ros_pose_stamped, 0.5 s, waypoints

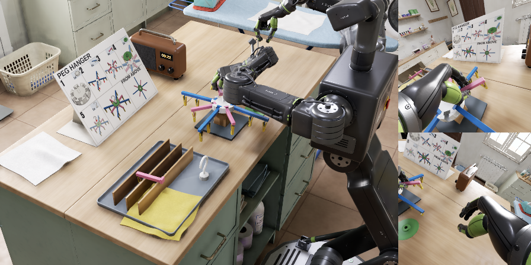R 486 -379 221, 0 26 -97, 99 12 3, 15, tips 15 31 125, 24 62 125, 6 62 125, -10 41 66, -21 39 59. L 537 -92 132, 44 -4 -90, -63 -72 -28, 6, tips 14 -36 124, 22 -57 126, 6 -58 124, -10 -43 56, -22 -42 51. Base. Camera -228 1393 1162, 40 -69 -60, -87 -50 0
right_pose: {position: {x: 0.4861, y: -0.3791, z: 0.2205}, orientation: {x: -0.656, y: -0.744, z: -0.098, w: 0.086}}
right_gripper: {position: 0.0154}
right_thumb: {thumb_x: 0.0150, thumb_y: 0.0314, thumb_z: 0.1246}
right_index: {index_x: 0.0237, index_y: 0.0617, index_z: 0.1254}
right_middle: {middle_x: 0.0062, middle_y: 0.0620, middle_z: 0.1250}
right_ring: {ring_x: -0.0095, ring_y: 0.0406, ring_z: 0.0660}
right_little: {little_x: -0.0214, little_y: 0.0390, little_z: 0.0594}
left_pose: {position: {x: 0.5367, y: -0.0919, z: 0.1320}, orientation: {x: -0.903, y: 0.367, z: -0.216, w: 0.065}}
left_gripper: {position: 0.0061}
left_thumb: {thumb_x: 0.0145, thumb_y: -0.0362, thumb_z: 0.1236}
left_index: {index_x: 0.0222, index_y: -0.0571, index_z: 0.1257}
left_middle: {middle_x: 0.0057, middle_y: -0.0575, middle_z: 0.1244}
left_ring: {ring_x: -0.0098, ring_y: -0.0430, ring_z: 0.0555}
left_little: {little_x: -0.0218, little_y: -0.0422, little_z: 0.0506}
base: {forward: 0.0000, left: 0.0000, turn_left: 0.000}

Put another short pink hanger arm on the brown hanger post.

right_pose: {position: {x: 0.4862, y: -0.3787, z: 0.2208}, orientation: {x: -0.653, y: -0.746, z: -0.099, w: 0.083}}
right_gripper: {position: 0.0149}
right_index: {index_x: 0.0237, index_y: 0.0619, index_z: 0.1254}
right_middle: {middle_x: 0.0062, middle_y: 0.0622, middle_z: 0.1251}
right_ring: {ring_x: -0.0095, ring_y: 0.0407, ring_z: 0.0662}
right_little: {little_x: -0.0213, little_y: 0.0390, little_z: 0.0591}
left_pose: {position: {x: 0.5350, y: -0.0929, z: 0.1280}, orientation: {x: -0.903, y: 0.366, z: -0.216, w: 0.065}}
left_gripper: {position: 0.0000}
left_thumb: {thumb_x: 0.0178, thumb_y: -0.0612, thumb_z: 0.1126}
left_index: {index_x: 0.0202, index_y: -0.0415, index_z: 0.1194}
left_middle: {middle_x: 0.0053, middle_y: -0.0462, middle_z: 0.1187}
left_ring: {ring_x: -0.0100, ring_y: -0.0428, ring_z: 0.0556}
left_little: {little_x: -0.0214, little_y: -0.0422, little_z: 0.0506}
base: {forward: 0.0000, left: -0.0002, turn_left: 0.000}
